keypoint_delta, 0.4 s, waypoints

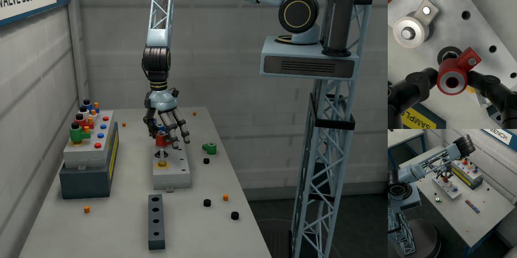R -113 544 1215, 3 100 -3, 78 -4 -63, 33, tips 0 -30 175, 30 95 176, 0 27 177, -30 94 176. Base. Camera 684, 0 39 92, 100 -1 0

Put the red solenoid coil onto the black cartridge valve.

R501512500511498491488500510t500520493i500500500m500470488r500500500 B500500500
